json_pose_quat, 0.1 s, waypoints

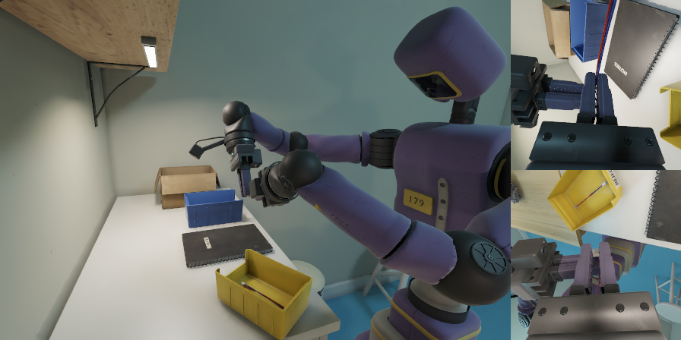R 449 -154 179, 1 50 -87, 0 -87 -50, 8. L 421 -142 173, 0 -86 -50, 0 50 -86, 2. Camera 608 317 349, -34 -91 -24, -94 35 3
{"right": {"position": [0.449, -0.154, 0.179], "rotation": [0.258, -0.966, 0.000, -0.003], "gripper": 0.008}, "left": {"position": [0.421, -0.142, 0.173], "rotation": [0.002, 0.000, -0.867, 0.499], "gripper": 0.002}}

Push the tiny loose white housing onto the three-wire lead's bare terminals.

{"right": {"position": [0.442, -0.154, 0.179], "rotation": [0.258, -0.966, -0.001, -0.003], "gripper": 0.000}, "left": {"position": [0.421, -0.142, 0.172], "rotation": [0.001, 0.001, -0.867, 0.498], "gripper": 0.000}}
